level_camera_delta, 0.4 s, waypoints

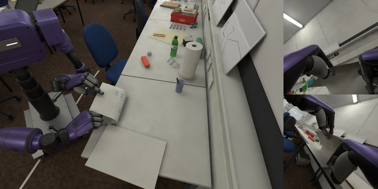R -299 959 645, 53 72 45, 55 -70 46, 0, tips 37 77 141, 30 84 218, 11 76 130, -17 70 116, -39 68 105. L -293 815 774, 86 47 -20, -49 87 -7, 0, tips 25 -66 219, 29 -90 220, 11 -79 109, -17 -75 98, -39 -73 89. Camera 977, 0 73 68, 100 0 0

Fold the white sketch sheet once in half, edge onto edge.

R500504500500500500500t500500500i500500500m500500500r500499500l500500500 L491507503500500498501t502488496i501509497m500500500r499500500l501500500
